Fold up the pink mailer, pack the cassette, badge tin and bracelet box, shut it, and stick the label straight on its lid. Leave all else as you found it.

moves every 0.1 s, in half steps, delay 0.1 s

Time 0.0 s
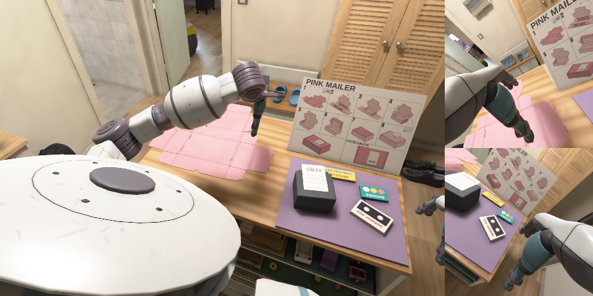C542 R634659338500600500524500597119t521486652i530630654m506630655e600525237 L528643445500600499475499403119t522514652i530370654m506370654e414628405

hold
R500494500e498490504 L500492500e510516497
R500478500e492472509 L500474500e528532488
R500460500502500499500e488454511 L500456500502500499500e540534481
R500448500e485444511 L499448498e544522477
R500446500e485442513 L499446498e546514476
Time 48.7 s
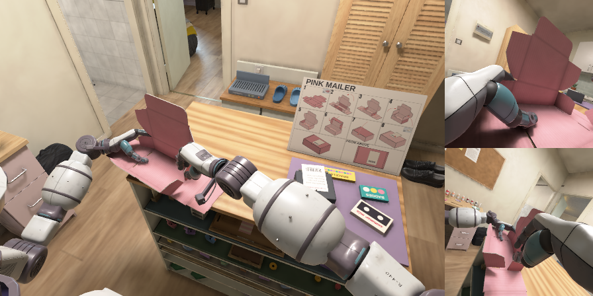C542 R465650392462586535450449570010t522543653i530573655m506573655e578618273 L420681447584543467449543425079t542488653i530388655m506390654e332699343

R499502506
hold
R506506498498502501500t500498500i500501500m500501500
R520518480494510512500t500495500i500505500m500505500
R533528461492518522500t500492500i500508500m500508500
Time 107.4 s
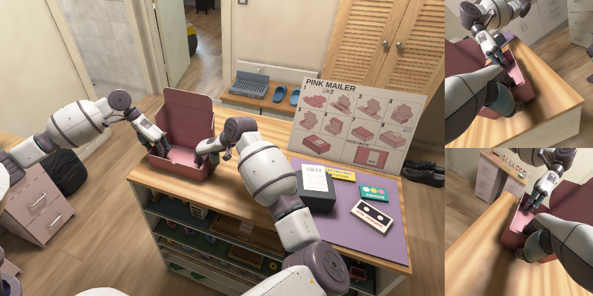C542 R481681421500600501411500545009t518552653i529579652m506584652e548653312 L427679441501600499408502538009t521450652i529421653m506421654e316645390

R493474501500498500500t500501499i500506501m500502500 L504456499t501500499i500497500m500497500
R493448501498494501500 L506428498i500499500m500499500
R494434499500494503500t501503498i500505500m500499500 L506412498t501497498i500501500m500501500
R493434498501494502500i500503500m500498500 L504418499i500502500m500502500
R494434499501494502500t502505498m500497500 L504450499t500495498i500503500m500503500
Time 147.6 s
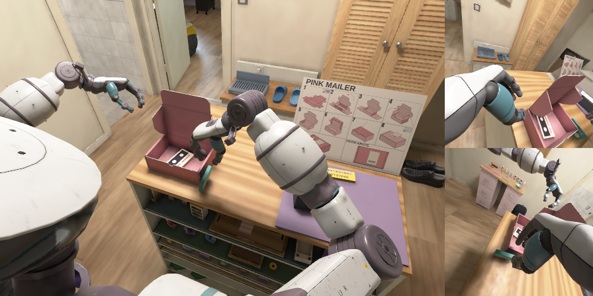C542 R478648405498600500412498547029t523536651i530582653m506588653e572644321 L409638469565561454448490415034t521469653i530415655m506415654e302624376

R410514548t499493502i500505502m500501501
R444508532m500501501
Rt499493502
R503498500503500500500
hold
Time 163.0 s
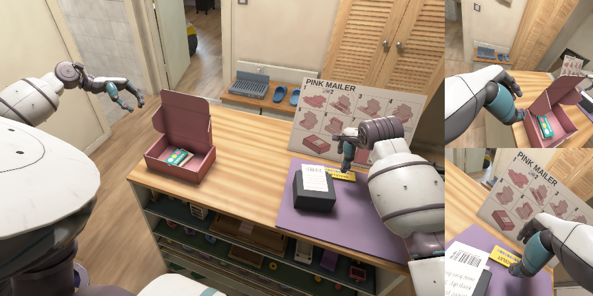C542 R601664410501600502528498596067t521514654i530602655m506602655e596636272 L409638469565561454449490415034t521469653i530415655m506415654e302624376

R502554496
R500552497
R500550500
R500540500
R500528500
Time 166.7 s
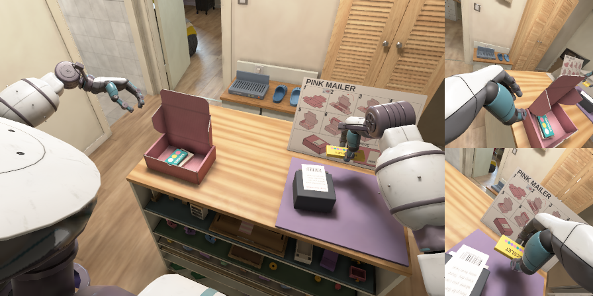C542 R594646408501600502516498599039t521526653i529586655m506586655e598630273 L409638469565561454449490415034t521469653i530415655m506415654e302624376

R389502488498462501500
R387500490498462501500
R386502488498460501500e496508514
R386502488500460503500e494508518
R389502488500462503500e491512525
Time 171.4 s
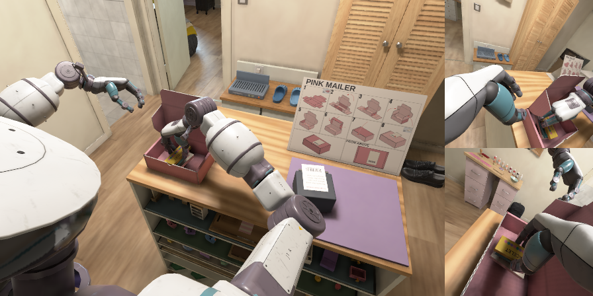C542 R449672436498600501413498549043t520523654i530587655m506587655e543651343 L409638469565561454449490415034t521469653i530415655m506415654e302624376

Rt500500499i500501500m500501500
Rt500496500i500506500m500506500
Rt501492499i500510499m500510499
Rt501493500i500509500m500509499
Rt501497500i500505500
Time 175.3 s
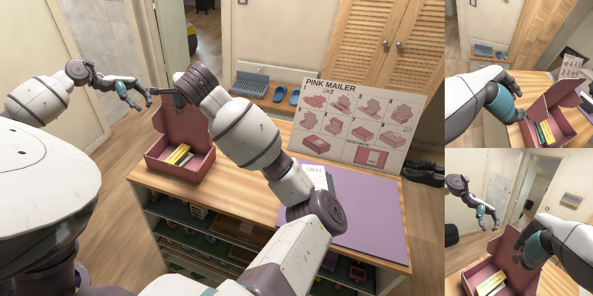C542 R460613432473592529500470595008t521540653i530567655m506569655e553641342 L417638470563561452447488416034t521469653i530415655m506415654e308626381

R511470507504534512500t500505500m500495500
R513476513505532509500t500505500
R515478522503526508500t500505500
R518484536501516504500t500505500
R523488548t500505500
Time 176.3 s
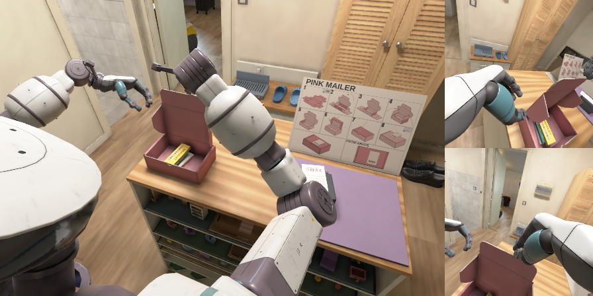C542 R468608447474588539527468591000t521551652i529564654m506561653e549639346 L417638470563561452447488416034t521469653i530415655m506415654e308626381

Rt501501499i500498499m500501501
Rt500499500i500499500m500502501
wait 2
Ri500498499
L500498500
L502498499
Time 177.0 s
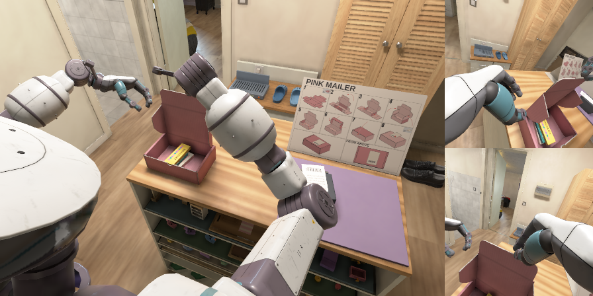C542 R469609447474588539527468591000t521549653i530564655m506563654e549640345 L417638470563561452447488416034t521469653i530415655m506415654e308626381

hold
Rt501502499
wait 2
R498510501t501502500i500497499
R500518500
R495518491
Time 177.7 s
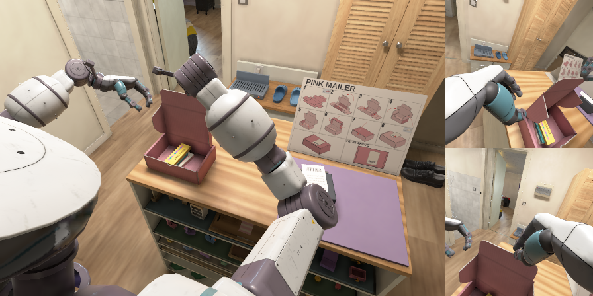C542 R468610447474588539527468591000t521549652i530564655m506563654e549642345 L417637470563561452447488416034t521469653i530415655m506415654e308626381

R491512479i500495499m500499500
R486510470t501505498i499493498m500497499
R484512467t501504499
R484512467i499494498m500497499
R484516470e503508495
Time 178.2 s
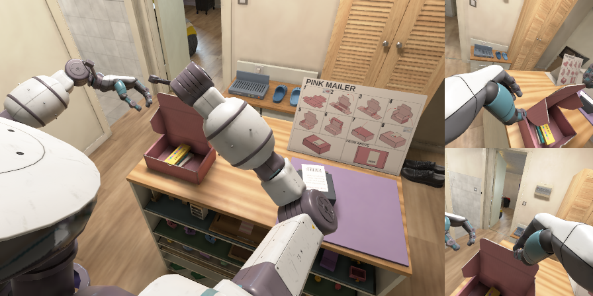C542 R466612440474588540527467591000t521549653i530563655m506563654e549645343 L417637470563561452447488416034t521469653i530415655m506415654e308626381

R485522471
R486528473
R488538479 L500500503
R492546486t500505499
R495556497
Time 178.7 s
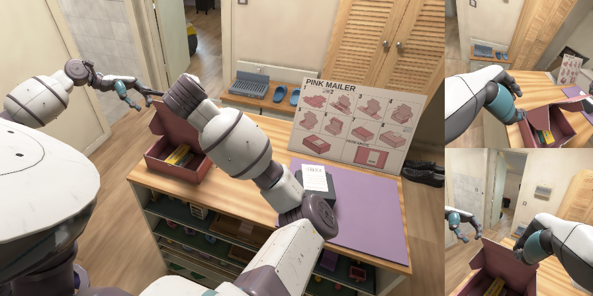C542 R462616432474588540527466590000t522548653i530562655m506564654e550648340 L417637469563561452447488416034t521469653i530415655m506415654e308626381

R498560504
R499556506
R501548504
R501544504t501509497e507518479
R501542504t501511497i500497499
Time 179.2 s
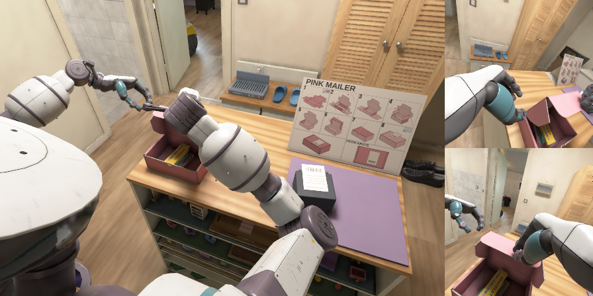C542 R462628432474588539527467591000t521546654i529560654m506560653e551655335 L417637470563561452447488416034t521469653i530415655m506415654e308626381

R502526503t501508498i500499499m500502501
R502514503t501509497i500498498
Ri500497498
Rt502511496i500495497m500501500
Rt502511496i500493497m499500500
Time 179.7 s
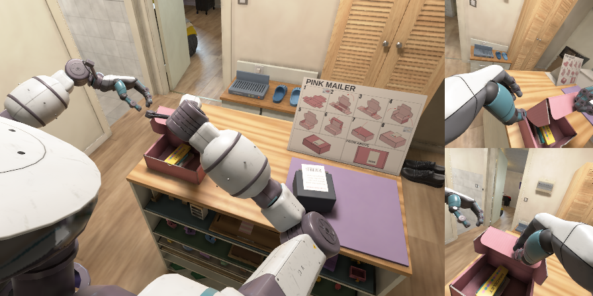C542 R462632432474588539527467591000t521549653i530563654m506561653e551656334 L417637470563561452447488416034t521469653i530415655m506415654e308626381

R500500500t502512496m500499500
R495484491t501505499i499497499m500501501
R494464482t501501500i499499500m500503502
R509452475i500499500
R522452473t501501499
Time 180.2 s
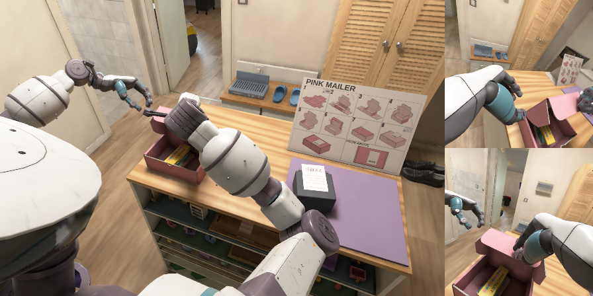C542 R461627430474588539527467591000t521549653i530564654m506562654e551654336 L417637470563561452447488416034t521469653i530415655m506415654e308626381

R519470482
R508490494
Ri500496499m500498499
Rm500498500
Rm500498500
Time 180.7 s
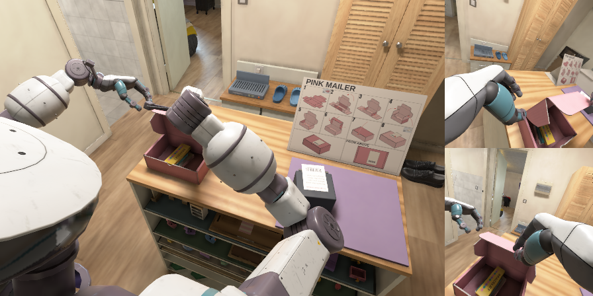C542 R464622426474588539527468591000t521548653i531563654m506563654e553652336 L417637470563561452447488416034t521469653i530415655m506415654e308626381

Rt501503499
R515488493t501501500i499500500m500501500
R541468481t500494501i500509502m500508501e533480487
R569470471t500485500i501518501m499523503e553482464
R592494471t501484500i500520500m500516500e564498436
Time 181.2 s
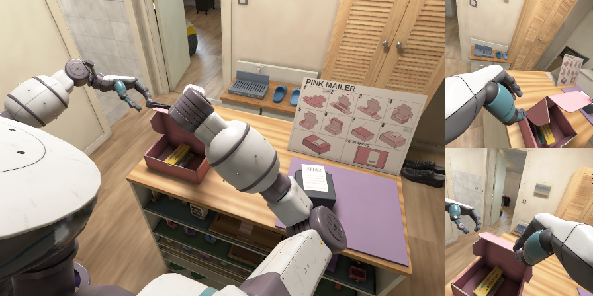C542 R470617424474588540527467591002t521545653i530567655m506567655e559649332 L417638470563560452447488416034t521469653i530415655m506415654e308626381

R604518474i499516500m500513499e568512416
R607528477i499507499m501505498e567514407
R591528487498500507500m500504500
R566528499492498516500
R544530511490498526500
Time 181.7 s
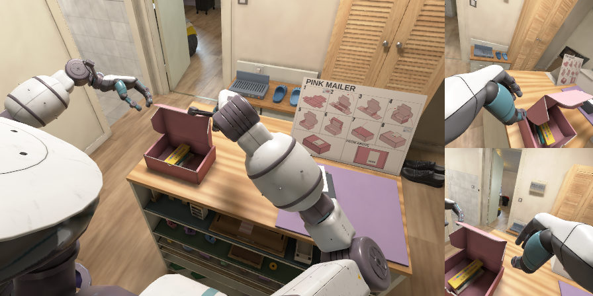C542 R496622418471588538528470591033t522531653i530584654m506584654e574654310 L417637470563561452447488416034t521469653i530415655m506415654e308626381

R530528519488498533500
R523530523487496536500
R519530524487496536500
R517532525487496536500
R515532526487498536500
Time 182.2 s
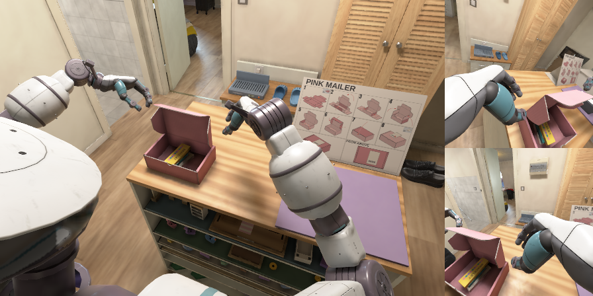C542 R501630423444578526531490595033t522531653i530585654m506585655e572661304 L417637470563561452447488416034t521469653i530415655m506415654e308626381

R517534528487498536500
R517534528487498536500
R512528521491498527500
R506514511
R501504502500500503500
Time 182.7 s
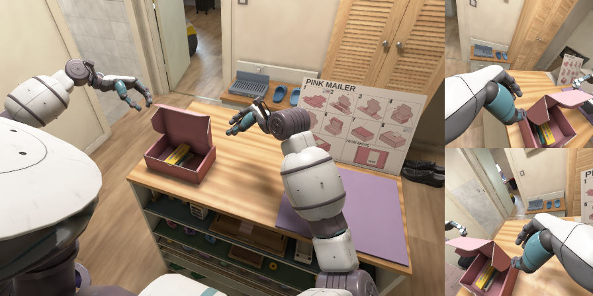C542 R504637429423561517528509596033t522531653i530585654m506585655e567668303 L417637470563561452447488416034t521469653i530415655m506415654e308626381

hold
hold
R484500505 L514500489502500499500
R467500510502500499500 L528500478505500496500
R459500512503500498500 L532502472508500497500
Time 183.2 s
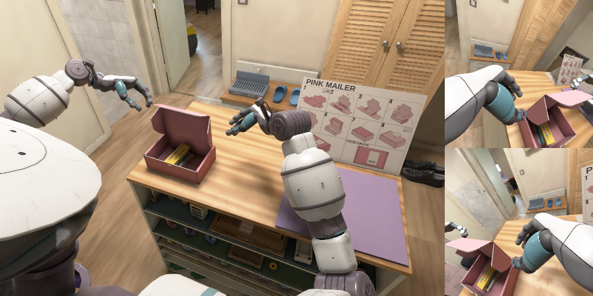C542 R502637430422561517528509596033t522531653i530585654m506585655e566668305 L419637468563561452447489416034t521469653i530415655m506415654e307627380

R460500511503500498500 L532500472506500498500
R461500513 L534498476503500498500
R461500515 L538502480e501498502
R461500518 L539502482
R460500517 L539500482
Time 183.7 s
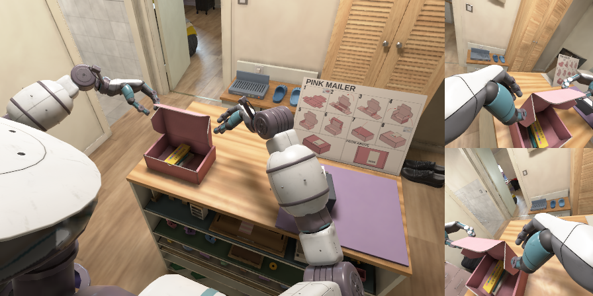C542 R491637434423562518528507596033t522531653i530585654m506585655e561669311 L428638462565561454447493416034t521469653i530415655m506415654e307627380

R458500515 L537500479
R459500512 L535498477
R458500508 L533498474
R460502501504500499500 L528502471504500499500
R466506489515500493500 L512508467515500493500
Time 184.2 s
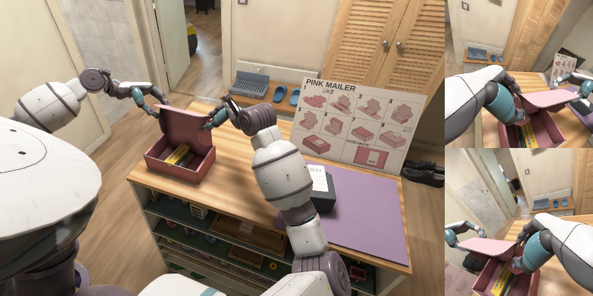C542 R480637437423562518528507596033t521531653i530585654m506585655e555671316 L438637456565561454447493416034t521469653i530415655m506415654e308628380

R476512476527500489500e500528462 L498512466526500487500
R482514468532500485500t500500501 L489514463532500485500
R483518465534500486500 L486516463533500484500
R485522468534500486500 L487522467535500483500
R486526470534500486500t500501500 L486526470533500484500
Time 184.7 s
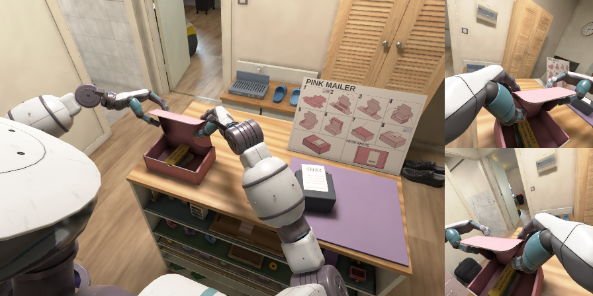C542 R475641430431563535527478594035t521530654i530585654m506585655e555680304 L437641447572563471448522417035t521470653i530414655m506415654e296628368

R486528470534500486500 L488528471533500484500i500502499e470514452
R486530473532500485500i500499501 L489530473533502484500e478524456
R489532476530500486500t500502500 L490530475529502485500t501499500e488544456
R490532480529500488500t500502499 L492532481527500486500i500501500e500574452
R492534483530500486500i500498499 L494534482530500486500t500495500i500502500m500501500e514606443
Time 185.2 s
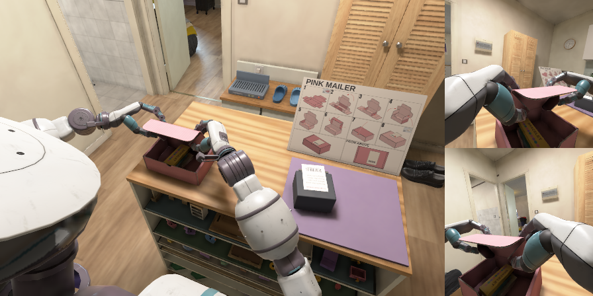C542 R472647424439559553522448583035t521531654i530586656m505585655e551689287 L434647441580559490453552429035t522470653i530414654m506415654e291637355

R492536483532500485500i499497499 L492536483532500485500t500492498i500504499m500502499e532634434
R492538483533500487500m501499499 L490538485532500485500t500492498i500505499m500503499e550650425
R493538485534500486500 L492538486533500484500t500495499e569652423
R495530491524500489500 L494530492524500489500t500499500m500501500e561610442
R499518498512500496500i500497499 L497518500511500494500t500501500i499502500e532550472
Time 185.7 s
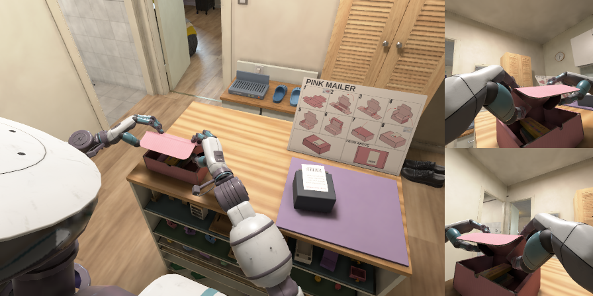C542 R470655420446548569513424563033t521531653i529586655m506585654e546697274 L432655437587548506462576448027t522464652i530416654m506417654e304671337

Lt499501500i500501500e511512494
Rt500501500 Lt499502500
Rt500501500 Lt499502501i500500501m500499501
Rt500500501i501498500m499500501 L500502500
Rt500499500
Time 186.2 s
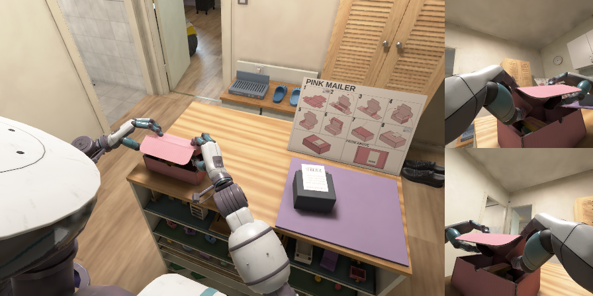C542 R470656420446546571513422561033t521532653i529585654m506585654e545697273 L432656437588547507463578450030t521467653i530416655m506416654e305673336

Lt501500500i500500499
hold
Rt500501500i500499500 Lt501500500
Ri499499500
hold
R503500498t500499500i499500500m500502500
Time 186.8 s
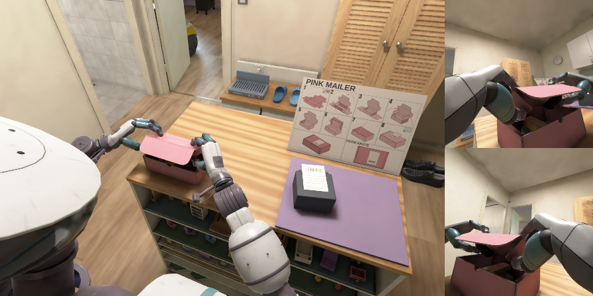C542 R470656420447546571513422561034t521531653i530585655m505585655e546697273 L432656437588547507462578450032t521468653i530415654m506416655e305673336

R523496484t500495500i500505500m500506500
R543490471t500490500i500509500m500509500
R557484465t500488499i500512499m500509499 L502502499
R562476466t500493500i500507500 L502502499i500501500
R573464470t500498500i500502500
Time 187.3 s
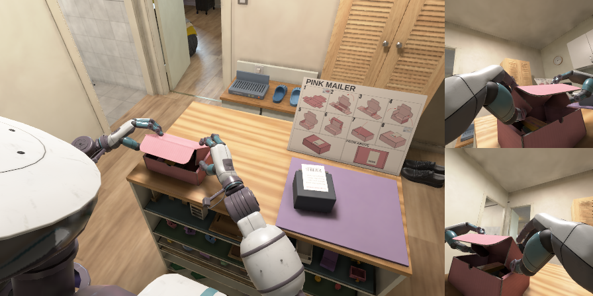C542 R482653413447546571513422561057t521519653i530597654m505595654e556691264 L432656437588547507463578450032t521468653i530414654m506415655e305673336

R571456474496500501500m500501500
R535460483484506502500
R494468489470512504500e498500532
R475472494465516504500e481512556
R473470495465516504500
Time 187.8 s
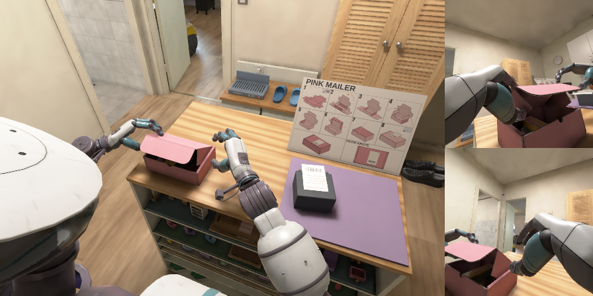C542 R488643408450557565520435573056t521520653i530596655m505596654e563685267 L432656437588547507463578450033t521468653i530414655m506415655e305673336

R475472494465516504500
R475472494465516504500
R476474499464514503500
R474474503464514503500
R467474503466514502500
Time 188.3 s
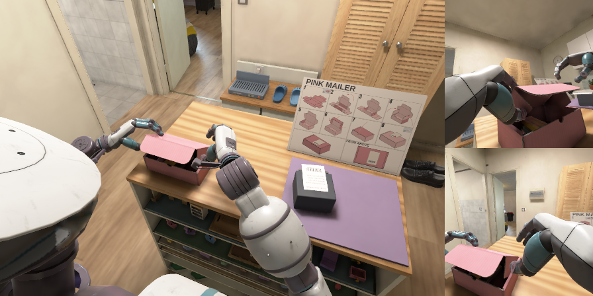C542 R482637407455574550534462586056t521520653i530596655m505596654e557683291 L432656437588547507462578450033t521468653i530414655m506415655e305673336

R454480506468512502500e466468618
R427486517478508497500e450472618
R402494524485504494500e430478614
R390502531487502493500e419480607
R397508530489502493500e423482589
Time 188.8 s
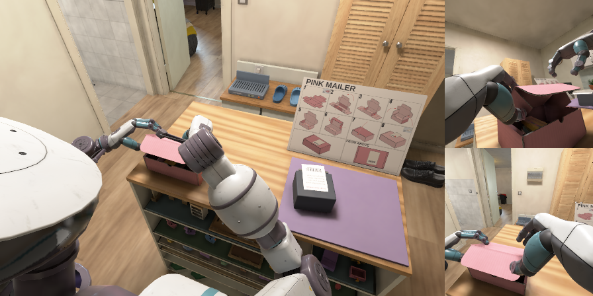C542 R461635411459583538540479589056t521520653i530596655m505596654e542677321 L432656437588547507462578450033t521468653i530414655m506415655e305673337

R427520524493500495500e447494549
R460530517e471506512
R478536515500500500500
R484534512
R492520509
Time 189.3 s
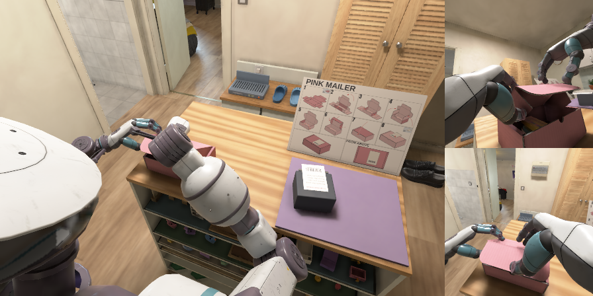C542 R449642416461585535540481590056t521520653i530596655m505596654e533679327 L432656437588547507462578450033t521468653i530414655m506415655e305673336

R497508502
hold
hold
L477496506
L450492511
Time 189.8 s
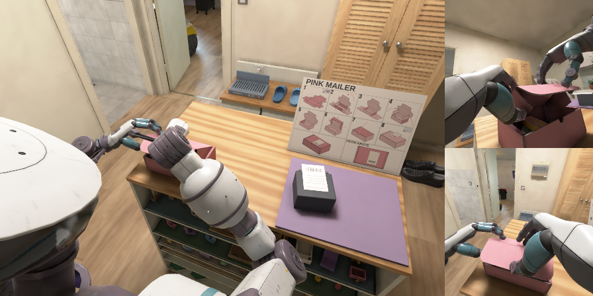C542 R449643416461585536540481590056t521520653i530596655m505596654e533679326 L430656437588547507462578450033t521468653i530414655m506415655e304673336

L437490517
L435488524e487488493
L436490535501502502500t500501500m500499500e488482507
L443492547502506506500
Rm501499500 L468498553508516519500
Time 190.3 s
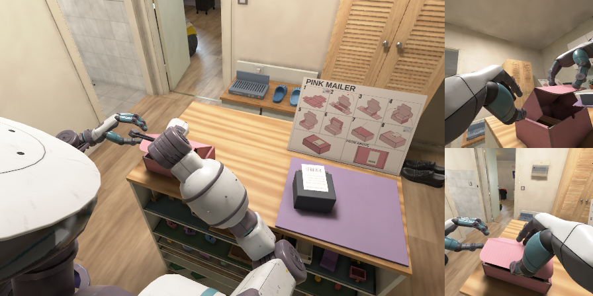C542 R449643416461585536540481590057t521520653i530596655m505597654e533679326 L413653445587548506460578451033t521468653i530415654m506415655e302670336

L493504556514524534500
Rm500498500 L509508554518528539500
L517510548517526538500e542470595
L523510545516526536500e567498588
L529512546517526538500e582504591
